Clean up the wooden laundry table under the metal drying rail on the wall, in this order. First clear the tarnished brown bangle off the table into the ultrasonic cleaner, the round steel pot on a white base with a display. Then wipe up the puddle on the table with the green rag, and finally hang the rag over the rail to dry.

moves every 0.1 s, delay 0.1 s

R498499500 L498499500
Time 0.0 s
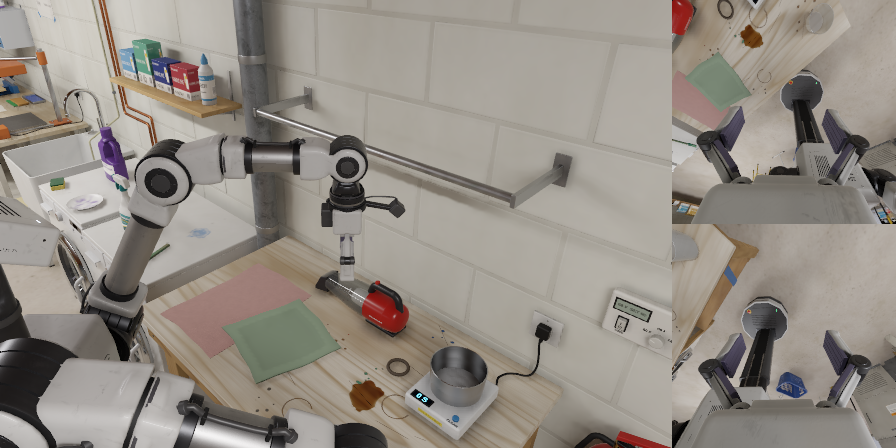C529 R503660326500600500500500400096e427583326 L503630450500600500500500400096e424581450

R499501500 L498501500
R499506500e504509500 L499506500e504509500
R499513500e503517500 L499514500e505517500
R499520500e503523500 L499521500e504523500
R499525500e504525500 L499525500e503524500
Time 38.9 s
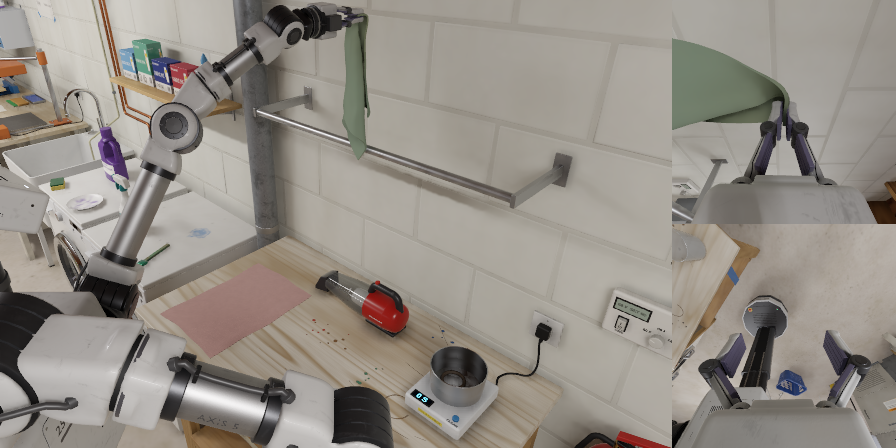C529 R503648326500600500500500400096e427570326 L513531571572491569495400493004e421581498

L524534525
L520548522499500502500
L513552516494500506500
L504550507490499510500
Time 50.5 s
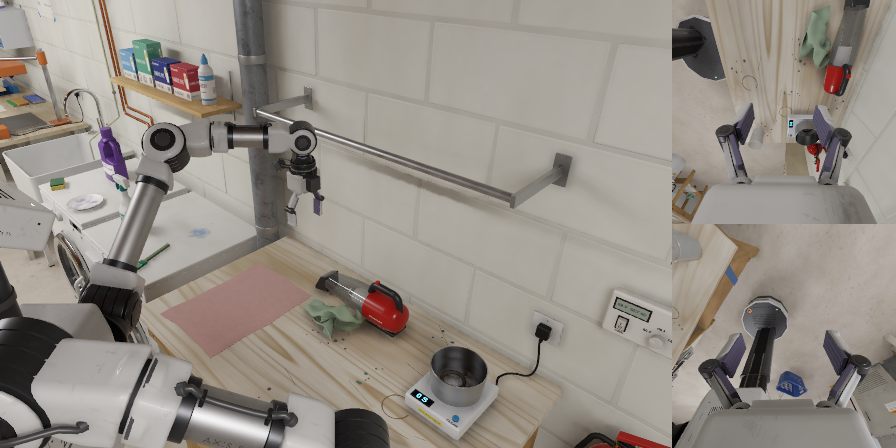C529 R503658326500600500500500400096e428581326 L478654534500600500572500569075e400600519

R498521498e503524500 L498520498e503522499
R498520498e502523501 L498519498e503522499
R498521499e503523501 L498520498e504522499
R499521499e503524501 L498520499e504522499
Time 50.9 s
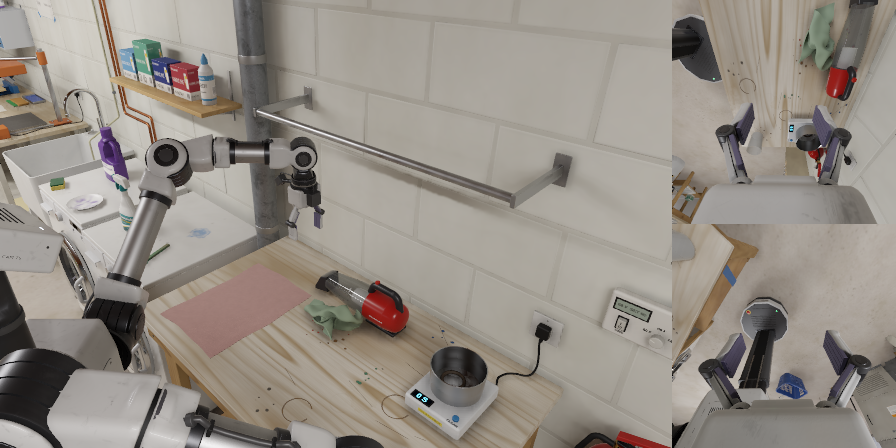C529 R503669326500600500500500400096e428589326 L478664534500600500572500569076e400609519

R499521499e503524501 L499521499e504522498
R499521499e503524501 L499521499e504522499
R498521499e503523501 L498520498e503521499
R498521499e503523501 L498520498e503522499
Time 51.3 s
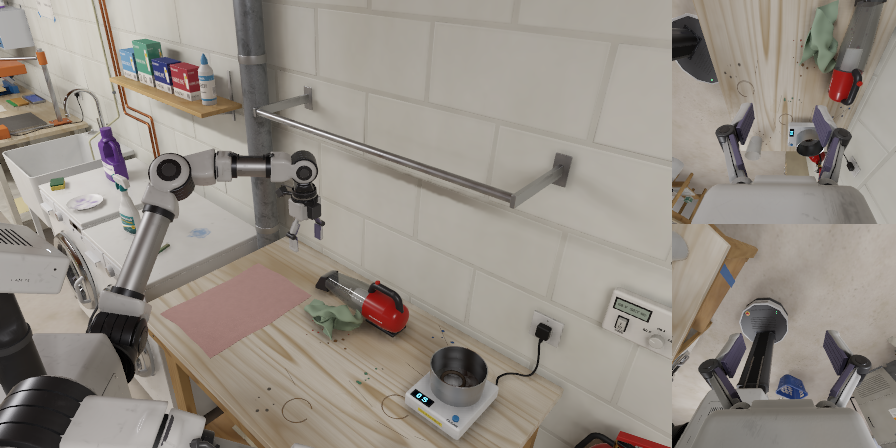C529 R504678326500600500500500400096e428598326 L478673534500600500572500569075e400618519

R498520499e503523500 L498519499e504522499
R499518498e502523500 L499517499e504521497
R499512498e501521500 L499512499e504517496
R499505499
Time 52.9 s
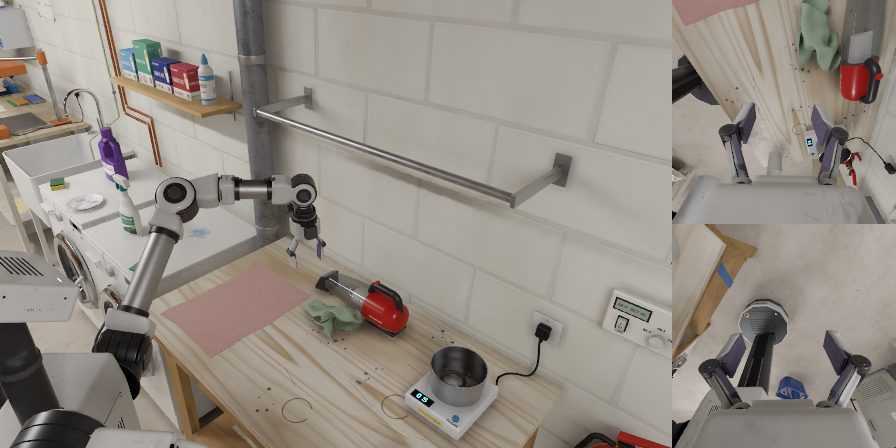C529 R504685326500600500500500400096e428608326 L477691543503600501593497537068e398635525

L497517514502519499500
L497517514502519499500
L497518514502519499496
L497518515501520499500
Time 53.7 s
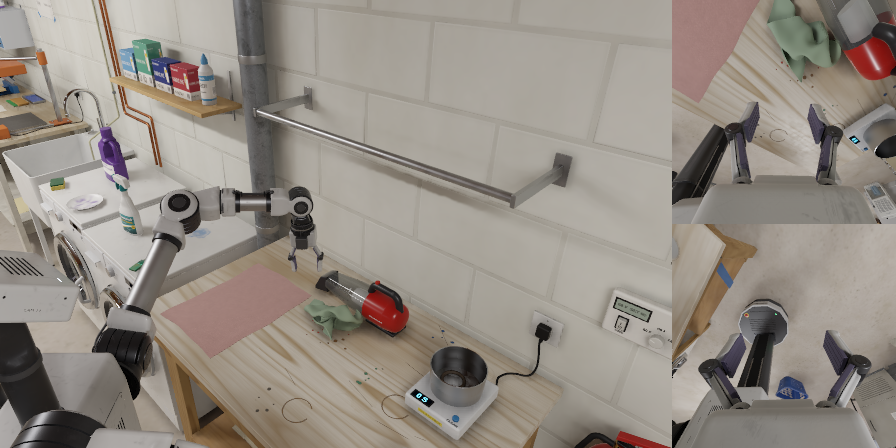C529 R504685326500600500500500400096e428608326 L476705555506600501599494486061e396648534

L497518514502519499500
L497518514501519499500
L497517514501519499496
L497517514502520499500
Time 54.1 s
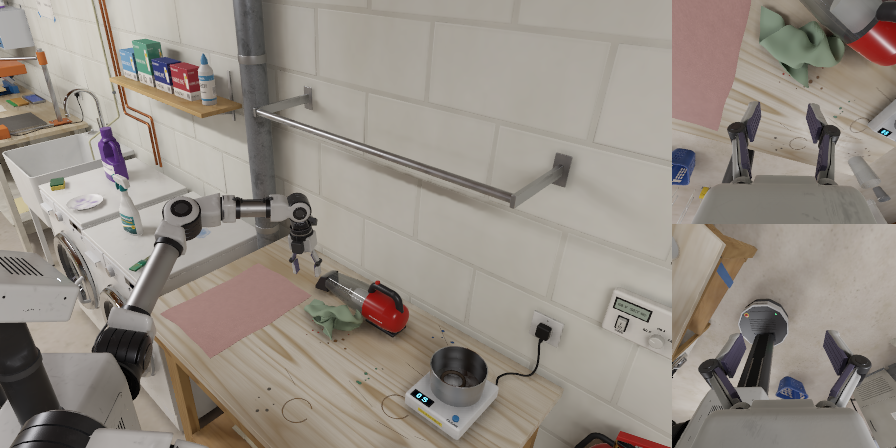C529 R504685326500600500500500400096e428608326 L475713561509600500591492460057e395654536

L497517515502520499500
L496517514501520499500
L496517514501519498496
L497518514502520498500
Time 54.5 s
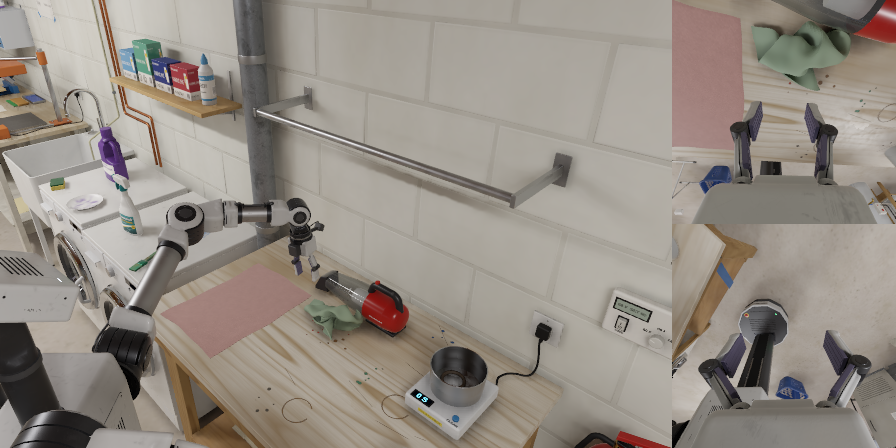C529 R504685326500600500500500400096e428608326 L474721569510599499574492433052e396659538

L497518515502520499500
L497518515502519499500
L497519515502519499496
L498521515501520498500
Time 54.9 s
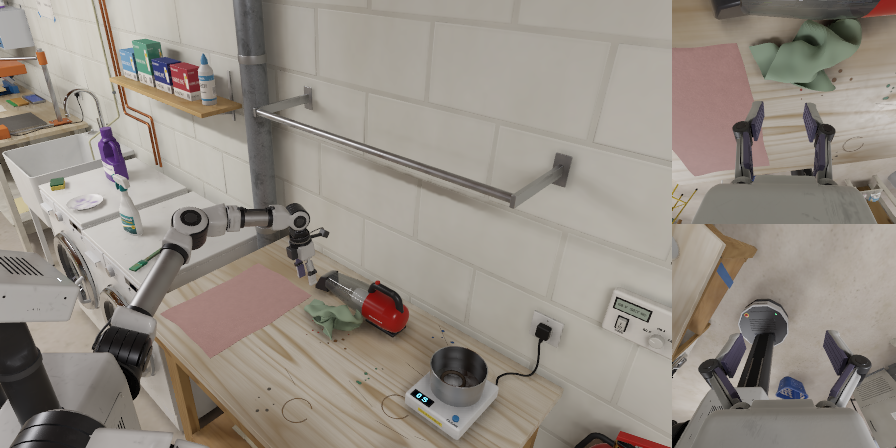C529 R504685326500600500500500400096e428608326 L474728574511599498556492418049e399662539

L499523517501520498500
L501528519502519499500
L503532519502517499500
L505535518501511499500
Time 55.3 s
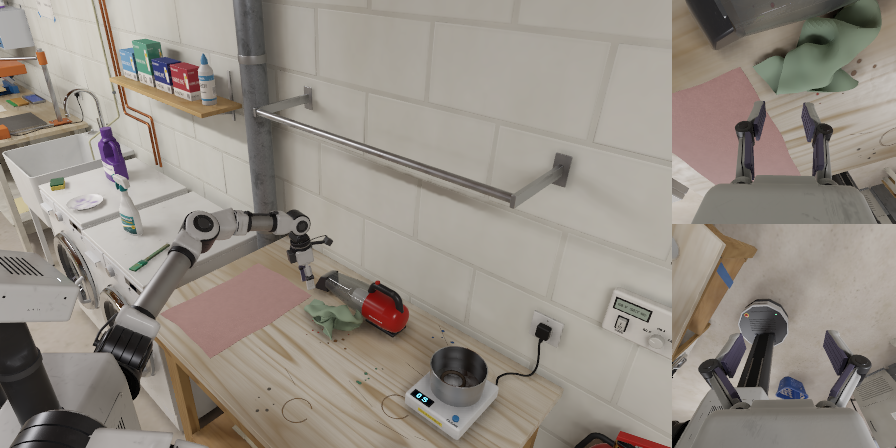C529 R503685326500600500500500400096e428608326 L474739582512599496532492405048e409666537

L507535516501505499500
L507531513
L506523509
L503512503
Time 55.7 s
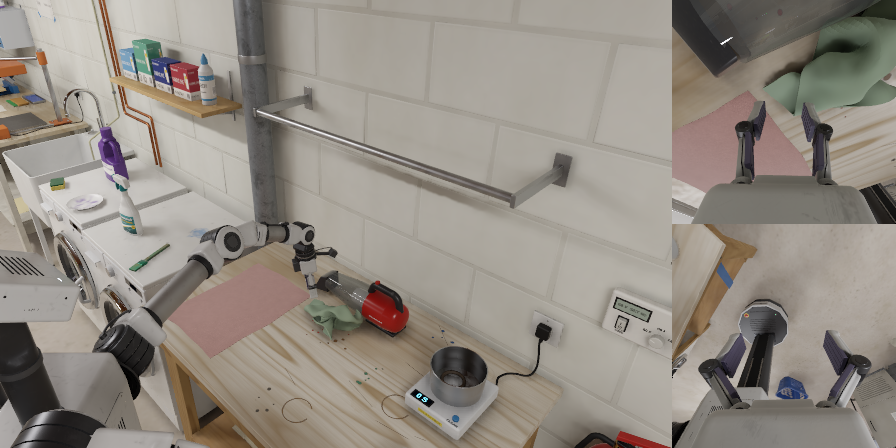C529 R504685326500600500500500400096e428608326 L478754589512599495524492403048e423676533

L500504500
hold
L498498498
hold
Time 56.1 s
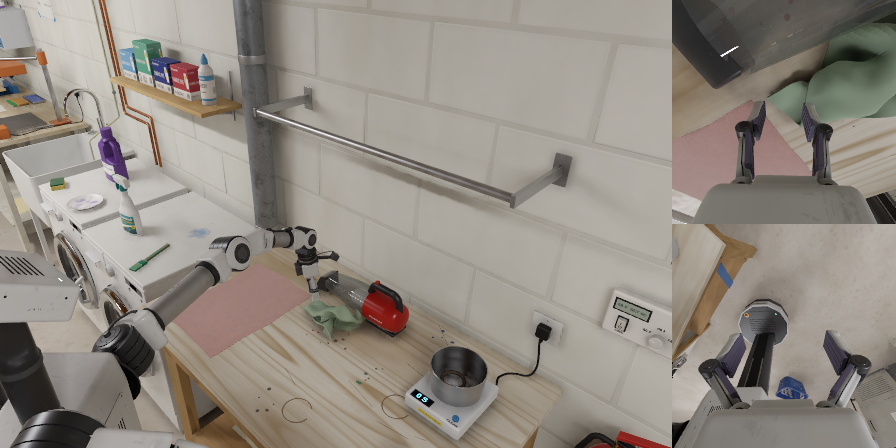C529 R503685326500600500500500400096e427607326 L478756590513599496524493403048e425678532

hold
L500506501501502498500
L502513504501502496500
L501515504501502497500
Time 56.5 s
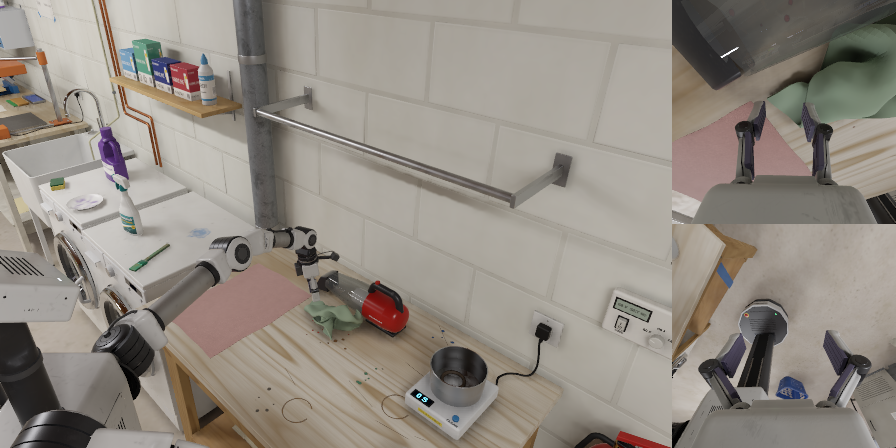C529 R503685326500600500500500400096e428608326 L479758591515599496523493403048e426681532

L500513501
L499508499
L498504497500499500511
L498502495
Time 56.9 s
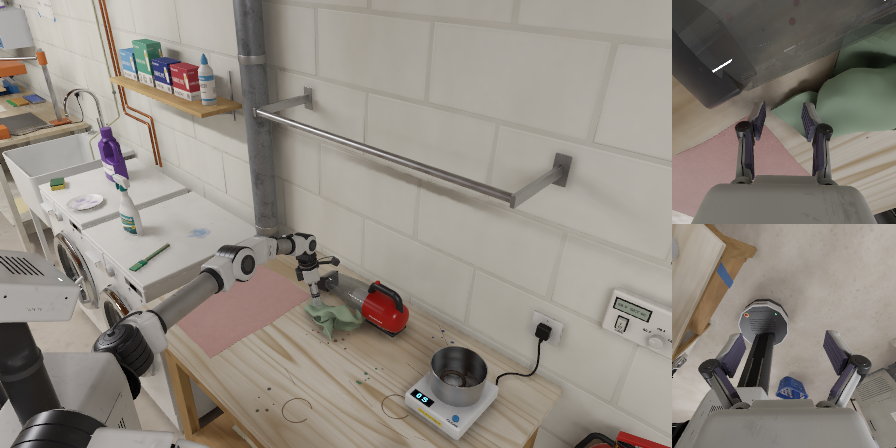C529 R504685326500600500500500400096e428608326 L479763592516599496522493403048e428685531

L499503492
L499503493
L499502496500500500460
L498500498500500500460
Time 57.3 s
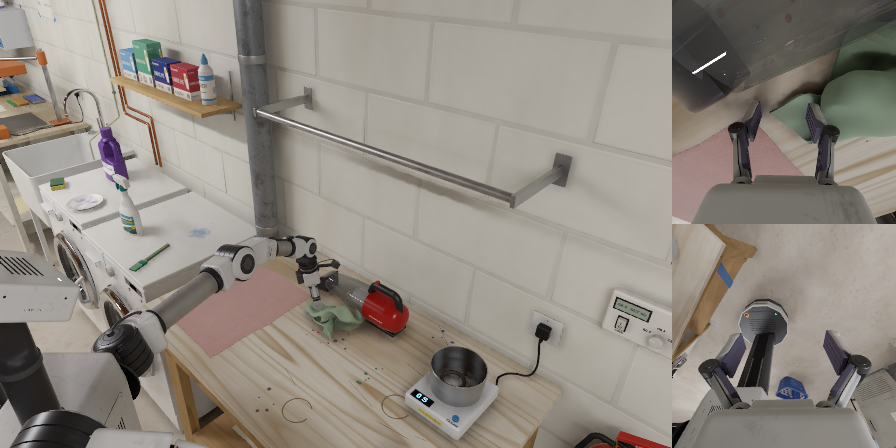C529 R503685326500600500500500400096e428607326 L480764590516599497522493403058e428684531

L498500497500500500460
L498501496499500499490
L498500498499500499490
L498500499500500500490
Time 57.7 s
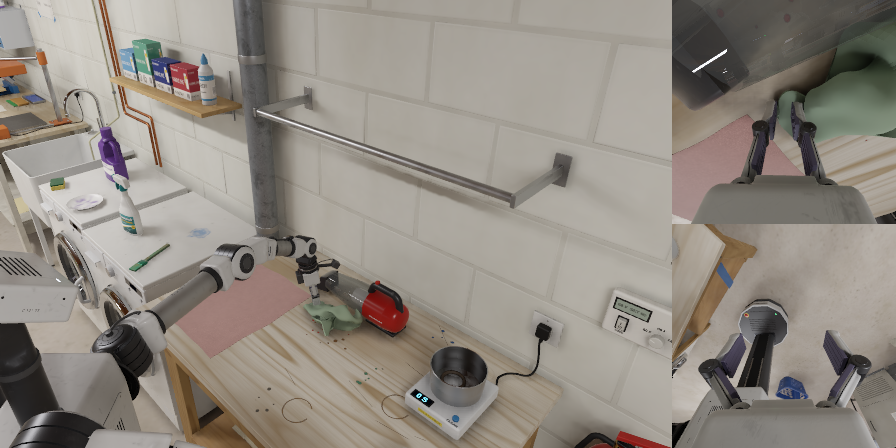C529 R503685326500600500500500400096e428608326 L480764590516599496522493403031e427684532

L498500499500500500490
L498500498500500500492
L498500498500500500490
L498500498500500500490
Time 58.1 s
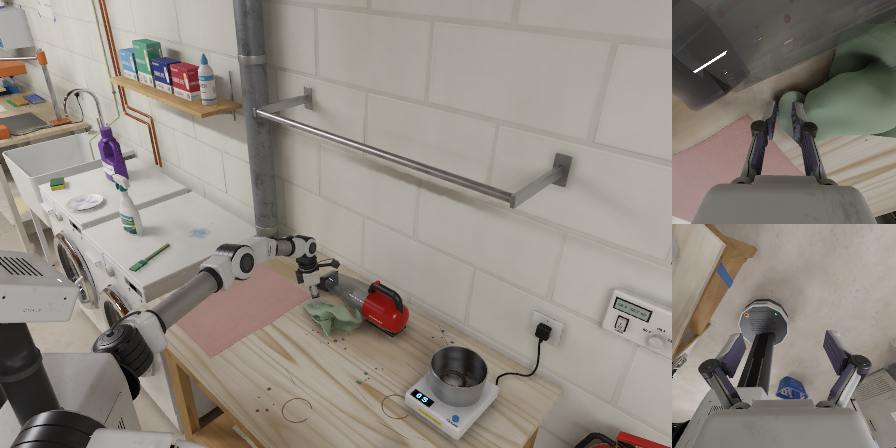C529 R503685326500600500500500400096e428608326 L480764590516599496522493403015e427684532

L498500499501500500494
L498500499501500500495
hold
L498500499500500500500
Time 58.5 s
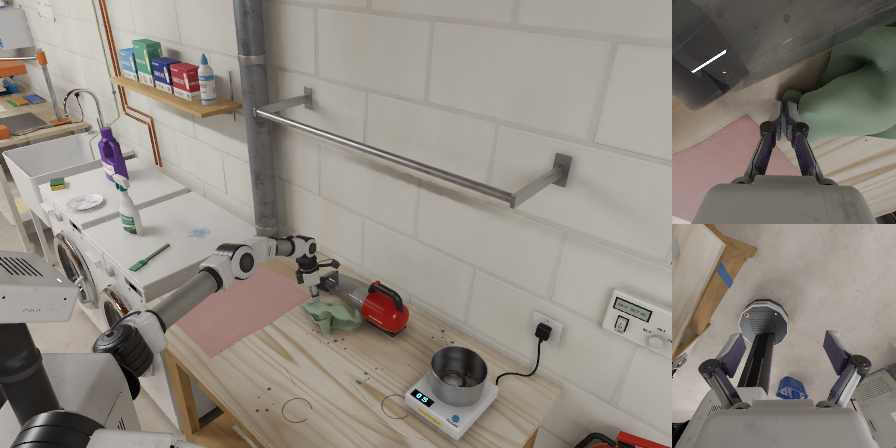C529 R503685326500600500500500400096e428608326 L480764590516599497522493403004e427683532

hold
hold
L497493498
L496485497
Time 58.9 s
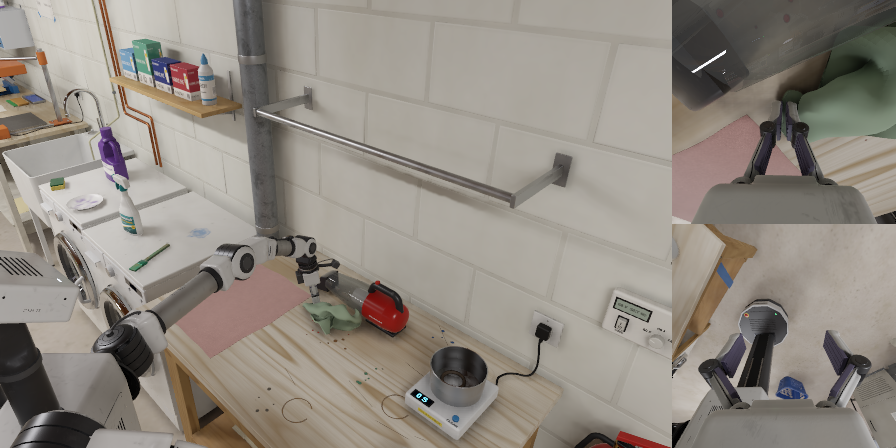C529 R504685326500600500500500400096e428608326 L480763590516599496522493403004e427683532

L496480496
L496478494
L496479494
L496481495
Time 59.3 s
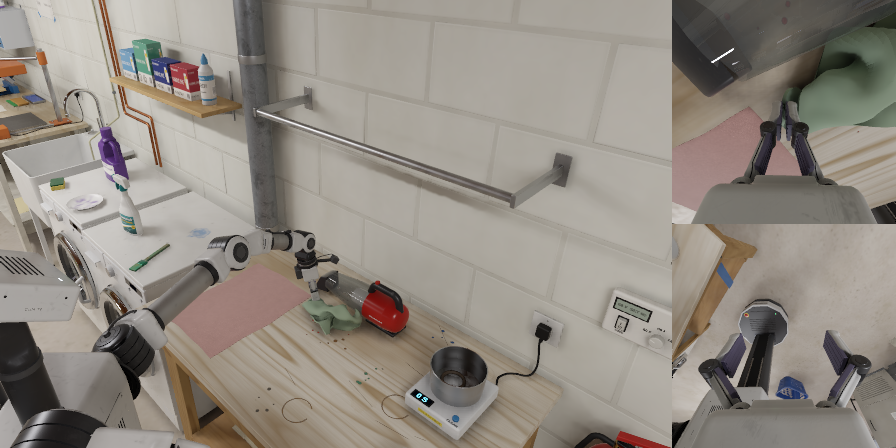C529 R503685326500600500500500400096e428608326 L479756589516599497522493403004e422675534

L497488497
L498494498
hold
hold
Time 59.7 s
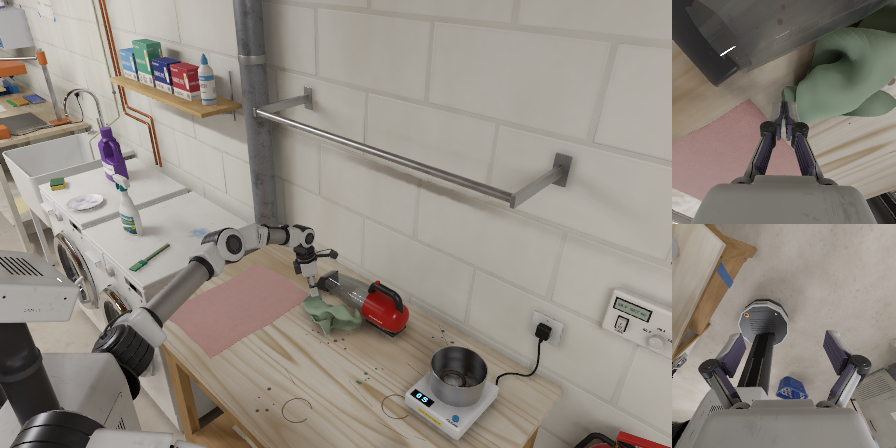C529 R504685326500600500500500400096e428608326 L478753589516599497522493403004e420673534

hold
hold
hold
L498498497
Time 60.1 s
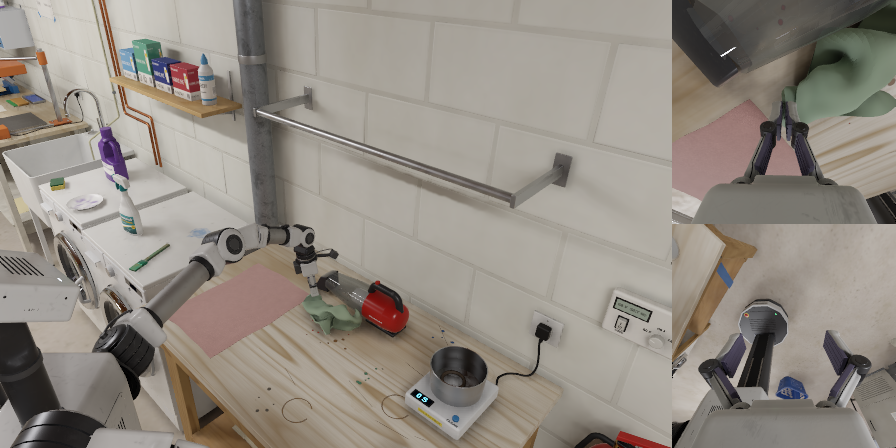C529 R503685326500600500500500400096e428608326 L478753589516599497522493403004e420673534

hold
hold
hold
R499498498 L498496498
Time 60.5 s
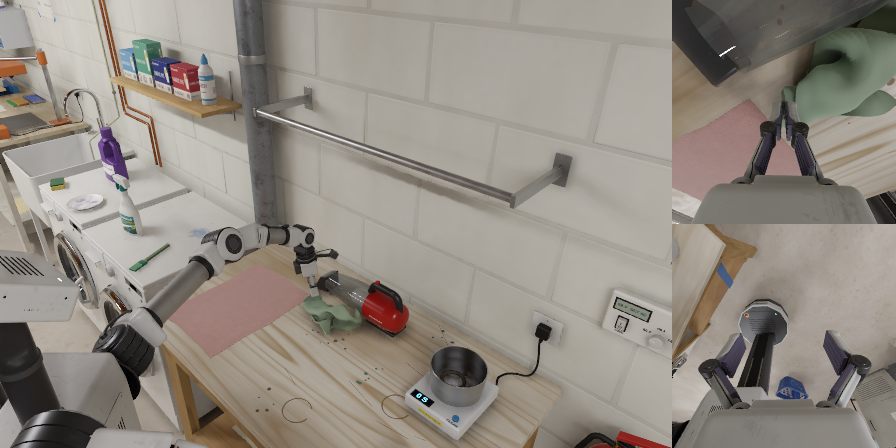C529 R504685326500600500500500400096e428608326 L478753588516599497522493403004e420673534

R499494498e503496501 L498492498e502495499
R498487499e503488501 L498486498e503489499
R498480499e503482502 L498479498e503482499
R498475499e502480502 L497473498e502479499
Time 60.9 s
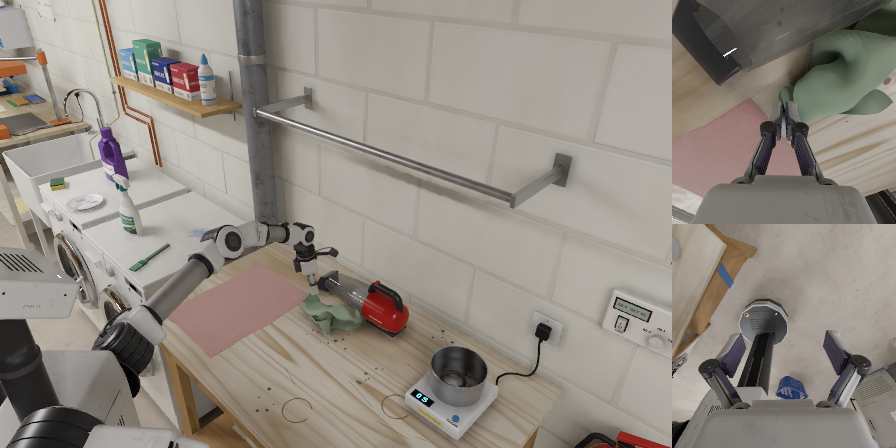C529 R504682326500600500500500400096e427603326 L479749588516599497522493403004e420668534

R499473499e502479501 L497471497e501477499
R499473499e502479501 L498472497e502478499
R499476499e503480501 L498475498e503479499
R499479498e503480501 L498478498e504481498
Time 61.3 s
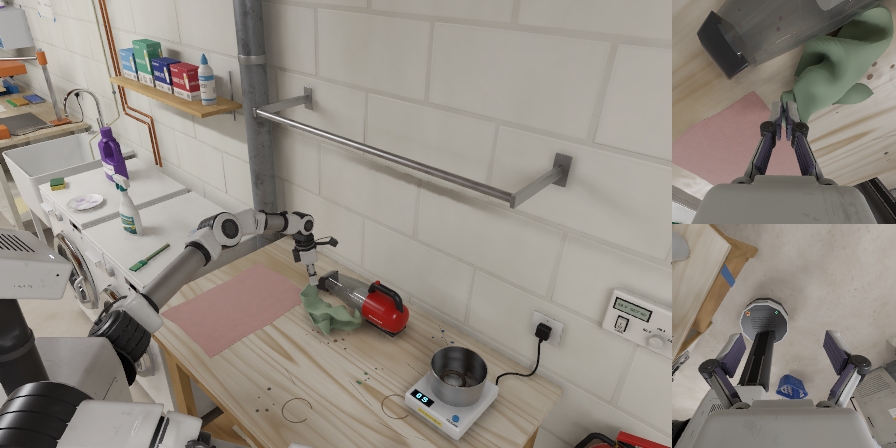C529 R503671326500600500500500400096e427594326 L478738588516599497522493403004e419658534

R499480498e504480501 L498478498e504481499
R498478499e503479501 L498477498e504480499
R498476499e503479502 L498475498e504479499
R498477499e503480502 L498476498e504480499
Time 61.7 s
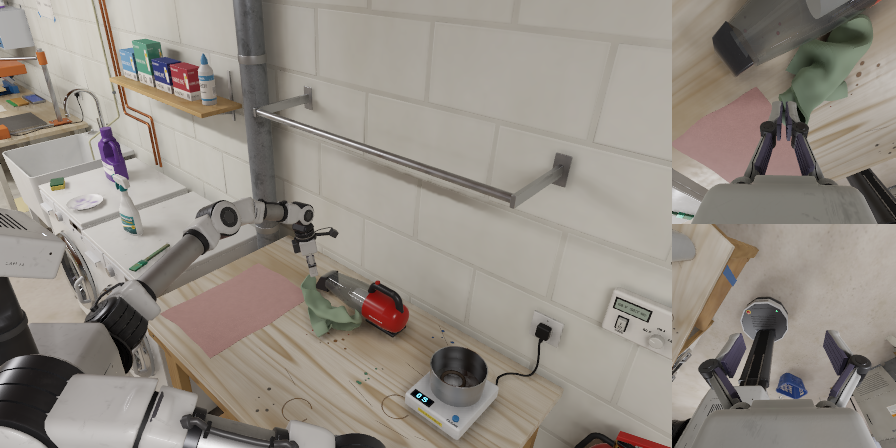C529 R504661326500600500500500400096e427585326 L478729588516599497522493403004e419650534

R499477499e503480501 L498476498e504480499
R499478498e503480501 L498476498e503480499
R499479498e504480501 L498477498e504480499
R498480498e504480501 L498479497e504481499
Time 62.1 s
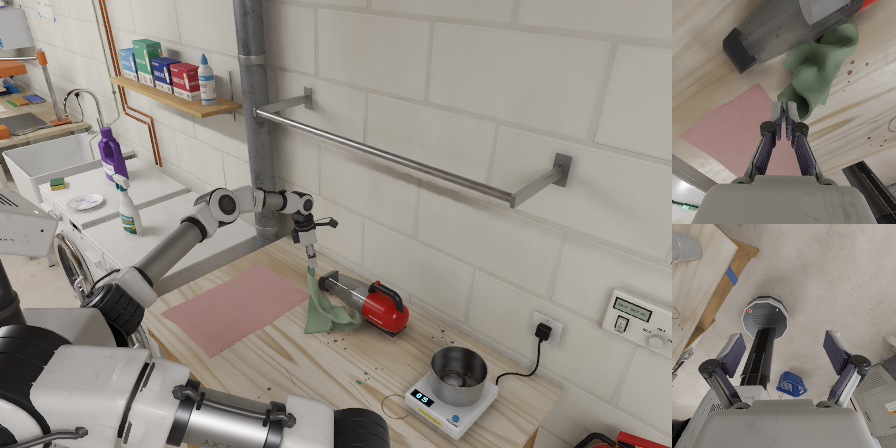C529 R504653326500600500500500400096e427576325 L478721588516599497522493403004e419641534

R498484499e505481502 L498482497e505483498
R498490499e505487502 L498488498e505489498
hold
L498498498
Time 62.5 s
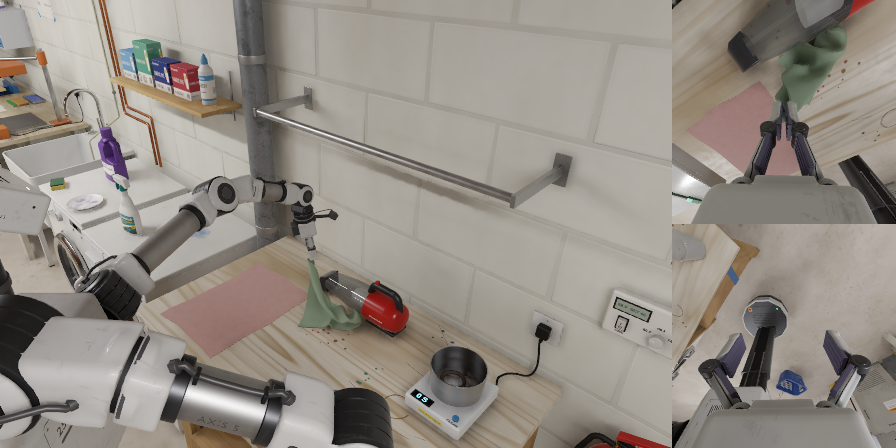C529 R503648326500600500500500400096e428570326 L478715588516599497522493403004e420635534

hold
hold
hold
hold
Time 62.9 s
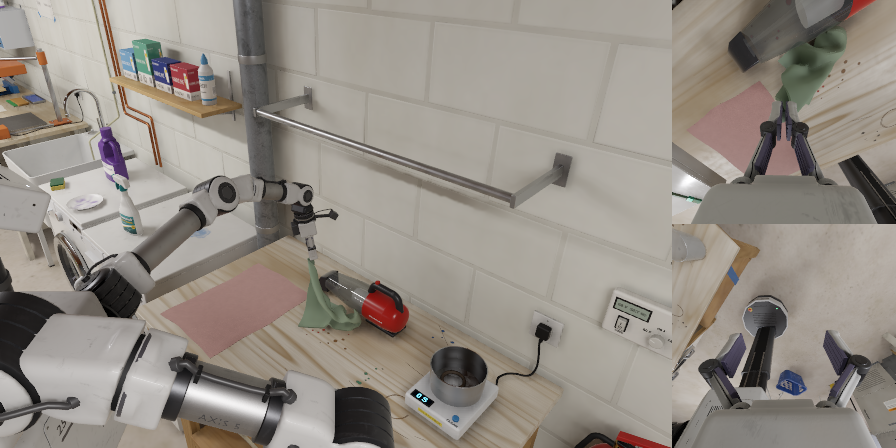C529 R503648326500600500500500400096e427570325 L478715588516599497522493403004e420635534

hold
hold
R499499499 L498490489500498501500
L497481479500495503500
L496472470501493505500
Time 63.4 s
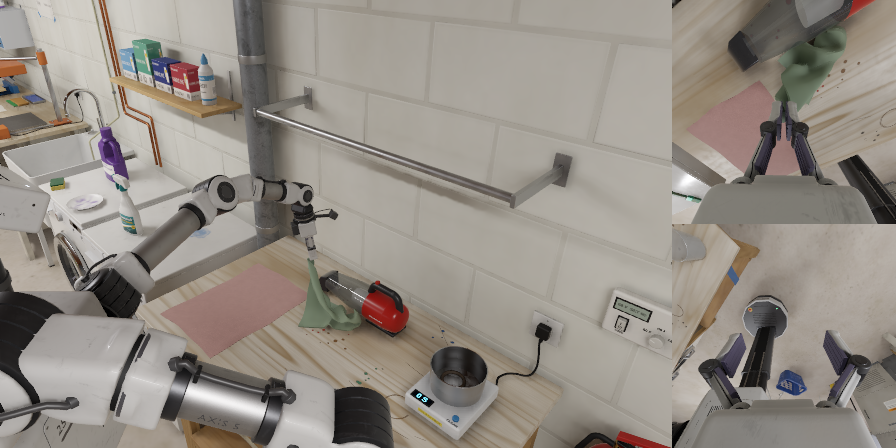C529 R504648326500600500500500400096e428570326 L479714586515599497524493403004e416631535

L495468465501492506500
L496466463501492506500
L495466464500492506500
L496465465499491506500
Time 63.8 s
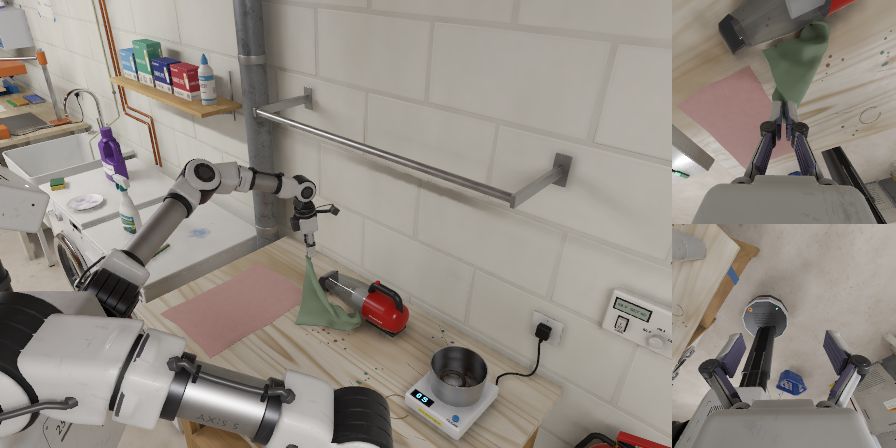C529 R503648326500600500500500400096e428570326 L478700571507600500536498407004e407623536

L496464467499491505500
L496462468500491504500
L495461468500491503500
L496460470499491502500
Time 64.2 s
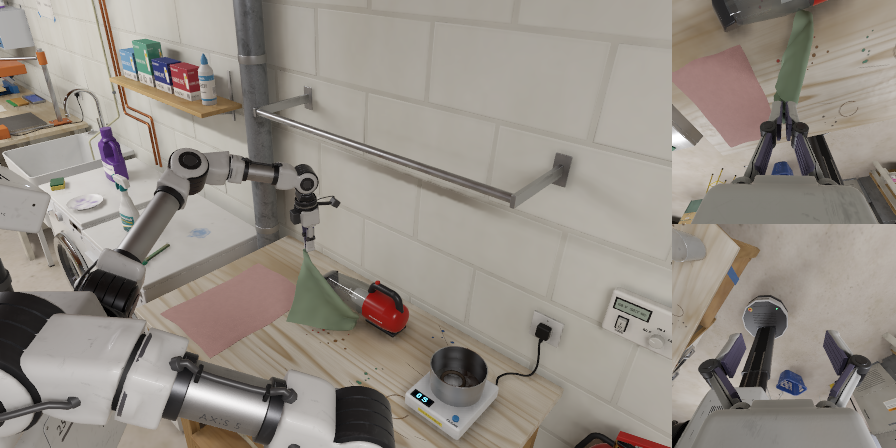C529 R504648326500600500500500400096e428570326 L478687561502600501546500411004e402615534

R498499498 L496459471499491502500
L497459472499491501500
L497459473499490501500
L497460474498491501500
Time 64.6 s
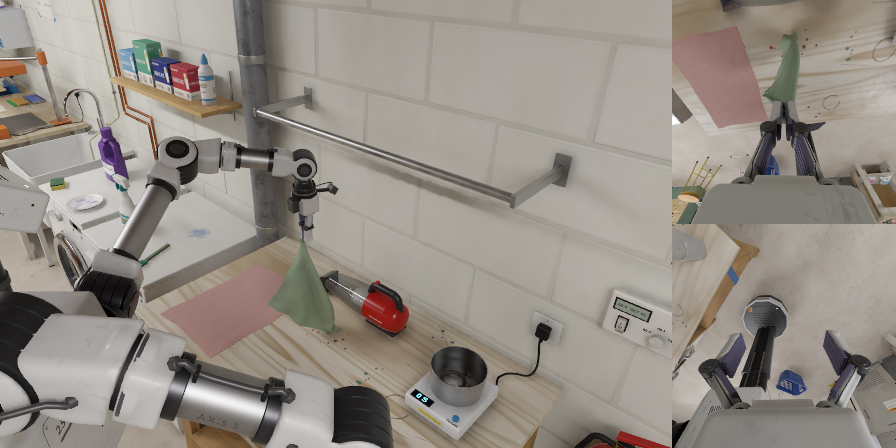C529 R504648326500600500500500400096e428570326 L477671550501600501557501418004e399606530

L497461476499492500500
L497469480499493500500
L497478486499495500500
L498488492
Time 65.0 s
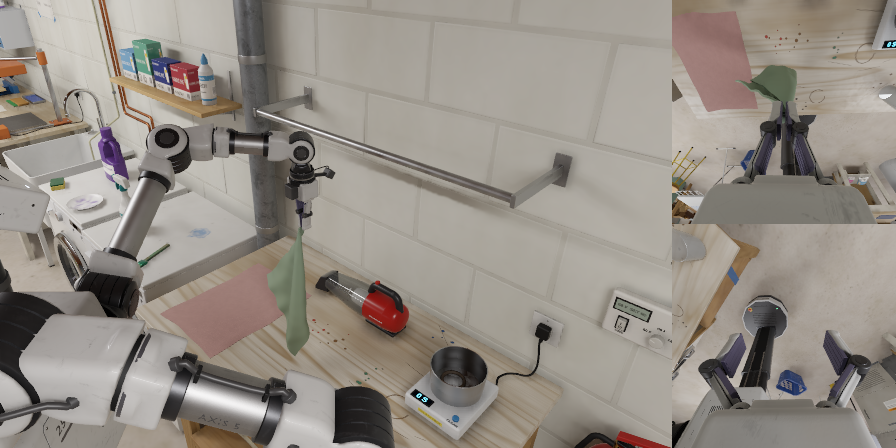C529 R503648326500600500500500400096e428570326 L476657541501600501566500425004e398598526

L499495497
hold
hold
hold
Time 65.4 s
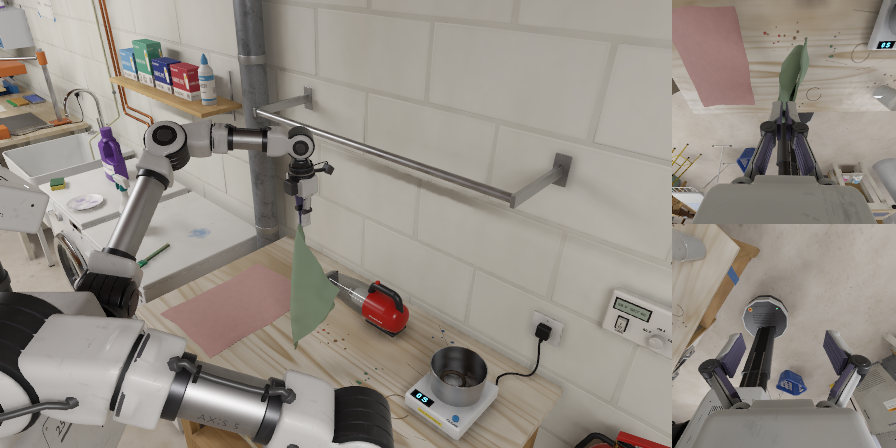C529 R504648326500600500500500400096e428570326 L477656540500600500566500425004e398597525

hold
hold
hold
hold
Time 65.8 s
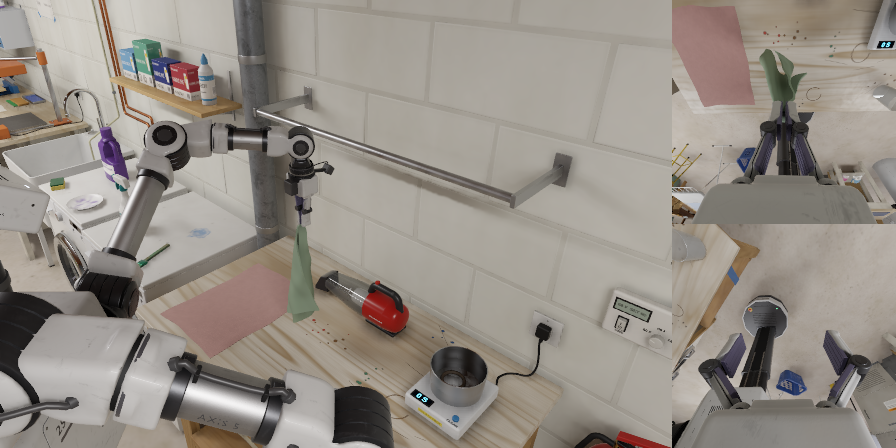C529 R503648326500600500500500400096e428570326 L476656540501600500566500425004e398597525

hold
hold
hold
hold
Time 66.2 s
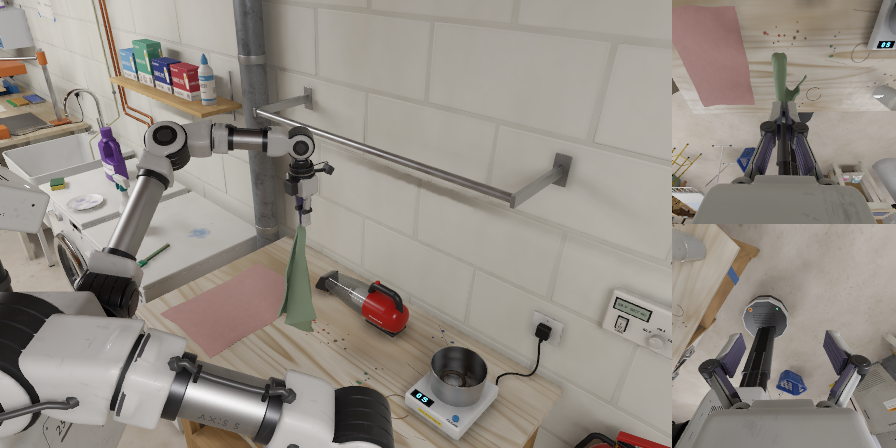C529 R504648326500600500500500400096e428570326 L477656540500600500566500425004e398598525

hold
hold
hold
hold
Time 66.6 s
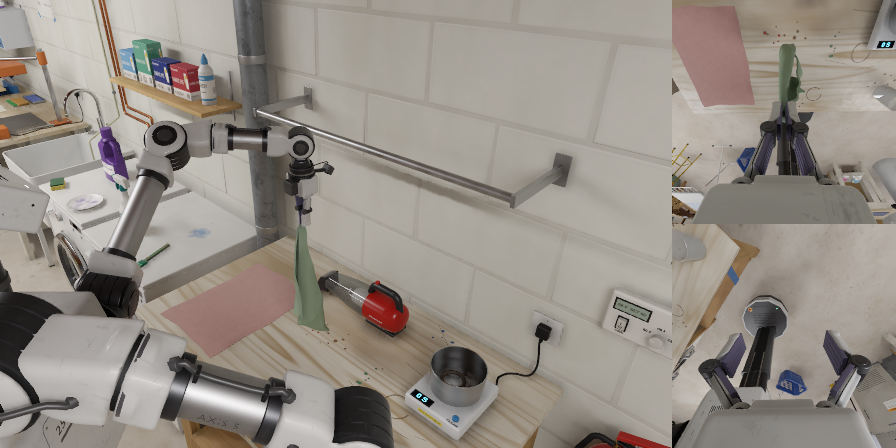C529 R504648326500600500500500400096e428570326 L476656540500600500566500425004e398598525

hold
hold
hold
hold
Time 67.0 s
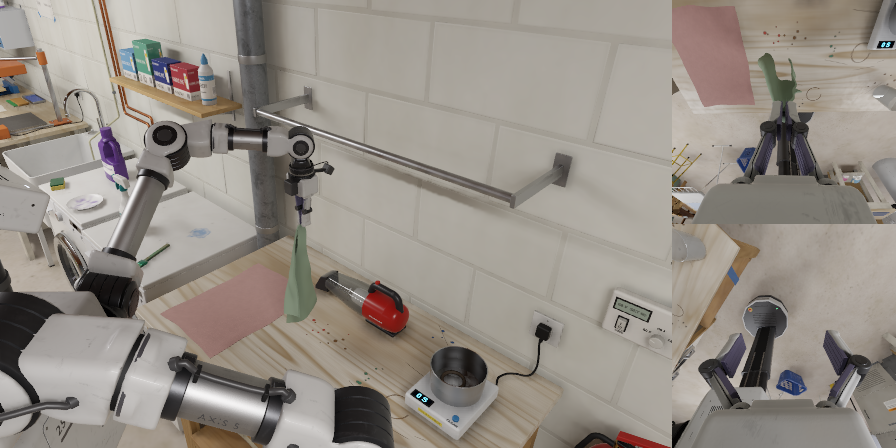C529 R504648326500600500500500400096e428570326 L476656540500600500566500425004e398598525

hold
hold
hold
hold
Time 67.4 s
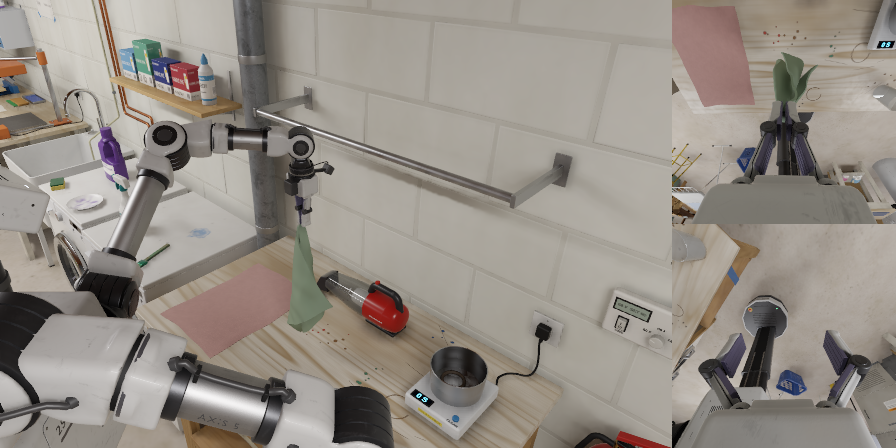C529 R504648326500600500500500400096e428570326 L476656540500600500566500425004e398598525

hold
hold
hold
hold
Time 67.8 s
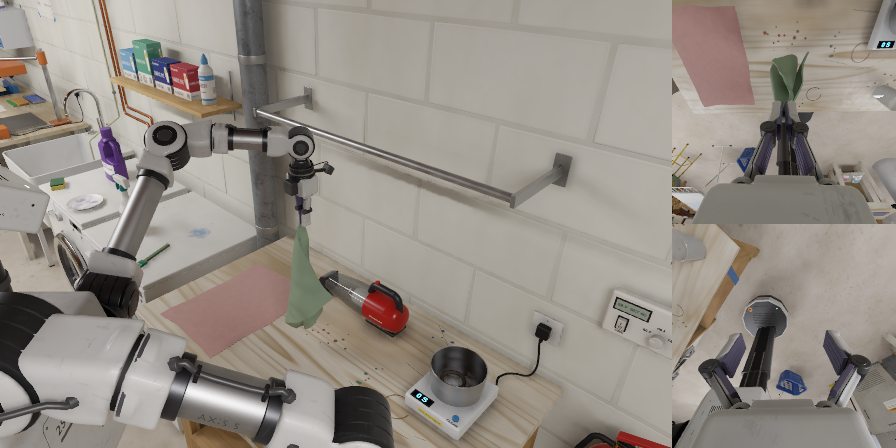C529 R504648326500600500500500400096e428570326 L476656540500600500566500425004e398598525

hold
hold
hold
hold
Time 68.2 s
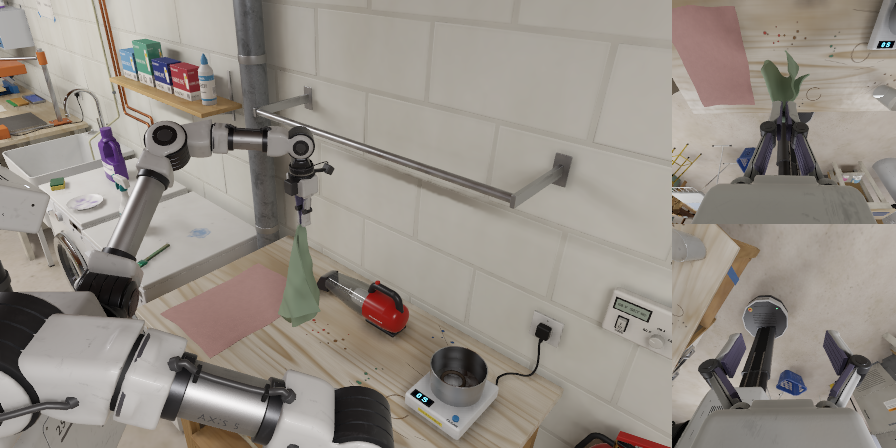C529 R504648326500600500500500400096e428570326 L476656540500600500566500425004e398598525

hold
hold
hold
hold
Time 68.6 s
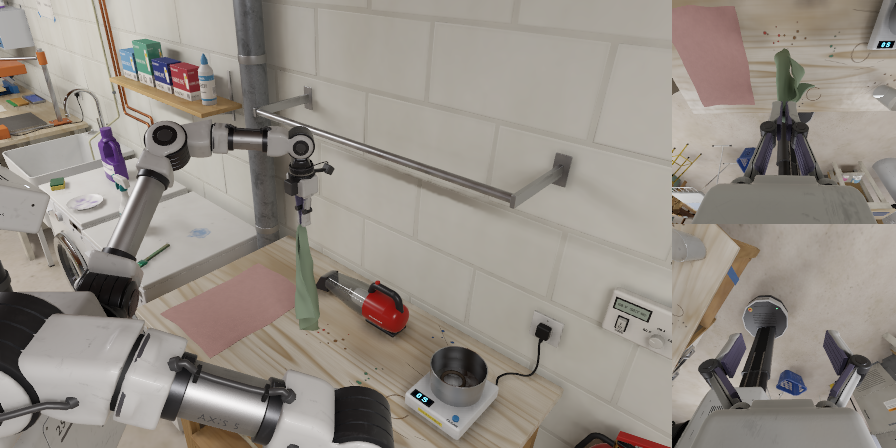C529 R504648326500600500500500400096e428570326 L476656540500600500566500425004e398598525

hold
hold
hold
hold
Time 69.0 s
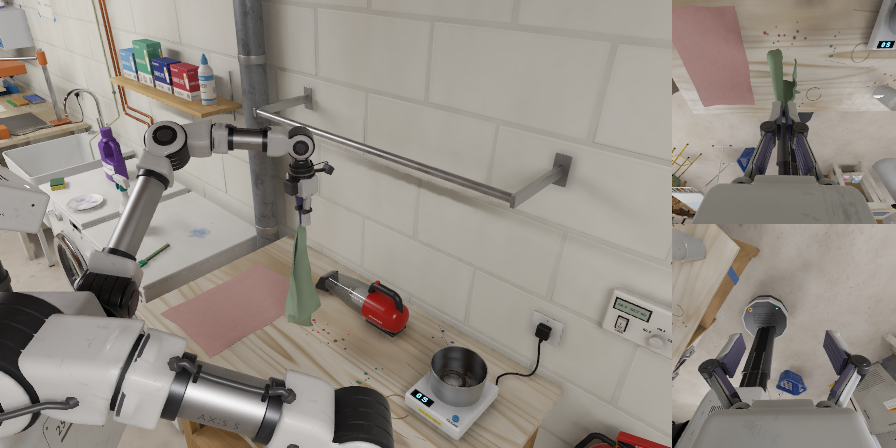C529 R504648326500600500500500400096e428570326 L476656540500600500566500425004e398598525

hold
hold
hold
hold
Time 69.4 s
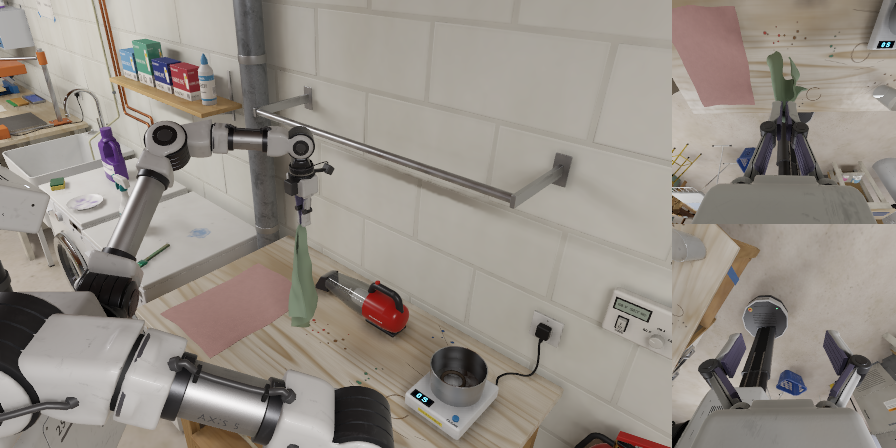C529 R504648326500600500500500400096e428570326 L476656540500600500566500425004e398598525

hold
hold
hold
hold
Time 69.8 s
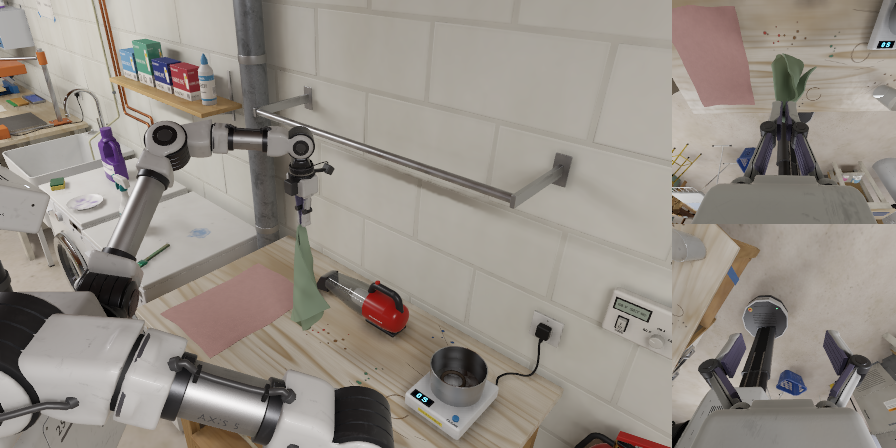C529 R504648326500600500500500400096e428570326 L476656540500600500566500425004e398598525

hold
hold
hold
hold
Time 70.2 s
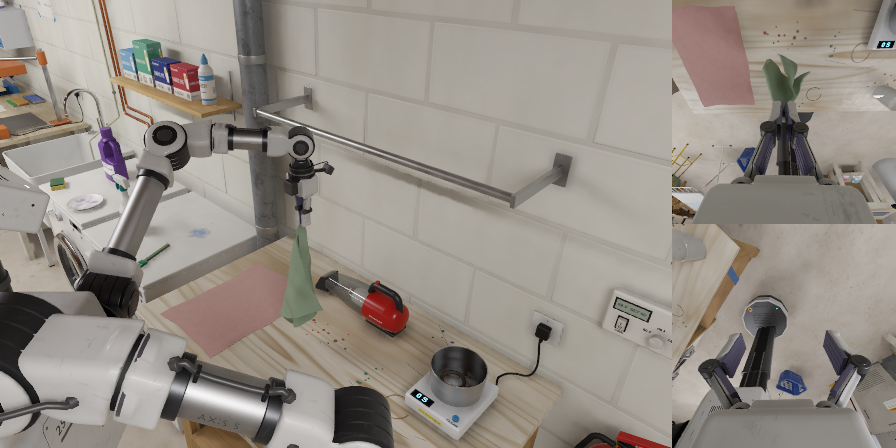C529 R504648326500600500500500400096e428570326 L476656540500600500566500425004e398598525

hold
hold
hold
hold
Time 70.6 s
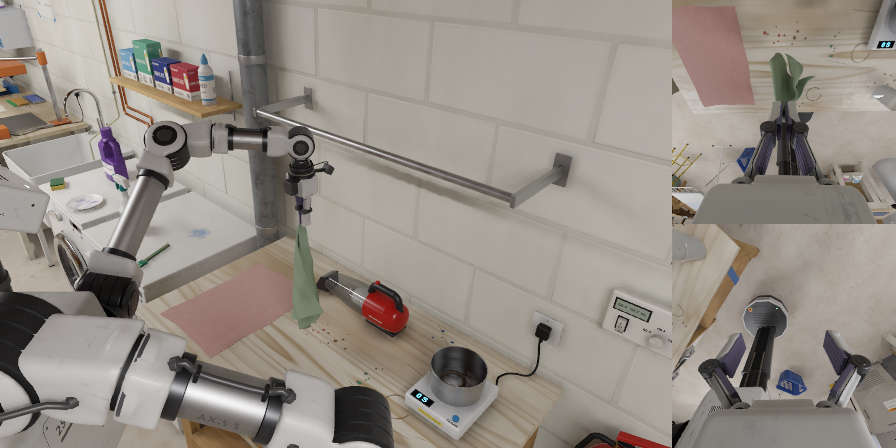C529 R504648326500600500500500400096e428570326 L476656540500600500566500425004e398598525

hold
hold
hold
hold
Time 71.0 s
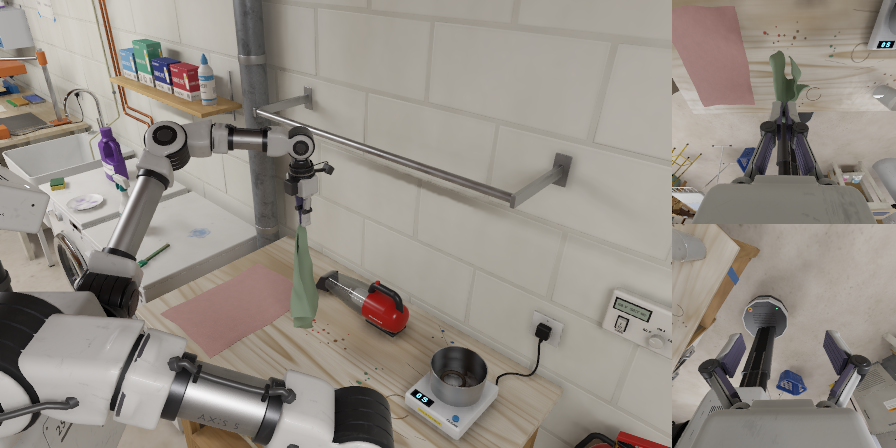C529 R504648326500600500500500400096e428570326 L476656540500600500566500425004e398598525

hold
hold
hold
hold
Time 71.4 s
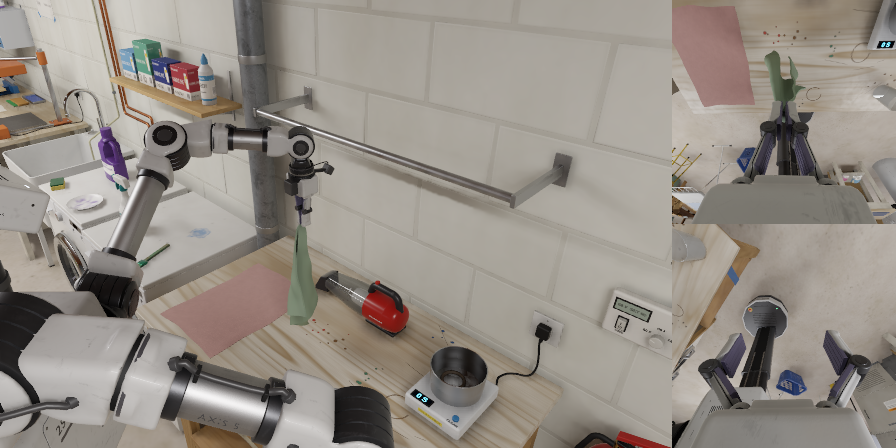C529 R504648326500600500500500400096e428570326 L476656540500600500566500425004e398598525

hold
hold
hold
hold
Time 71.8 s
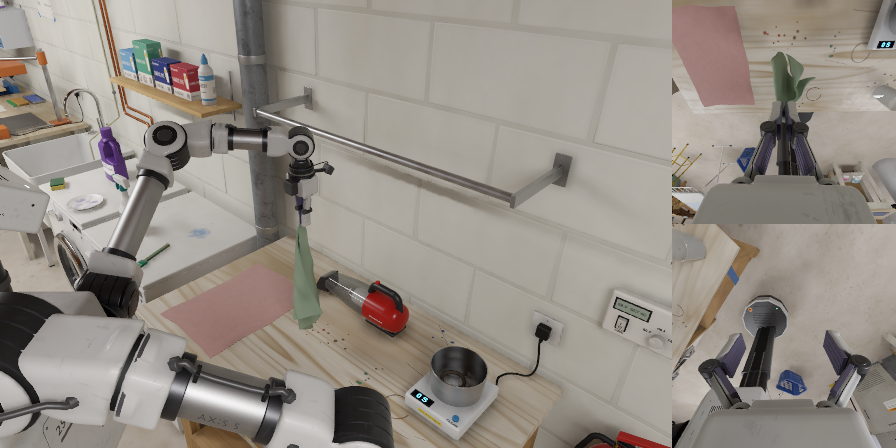C529 R504648326500600500500500400096e428570326 L476656540500600500566500425004e398598525

hold
hold
hold
hold
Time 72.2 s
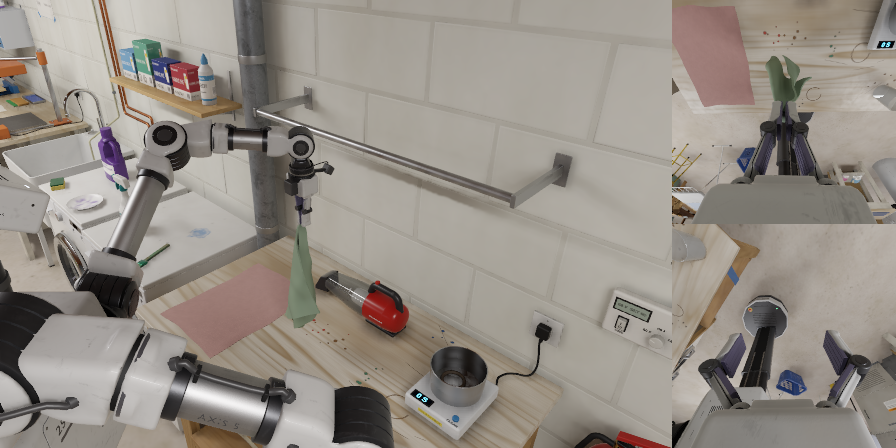C529 R504648326500600500500500400096e428570326 L476656540500600500566500425004e398598525

hold
hold
hold
hold
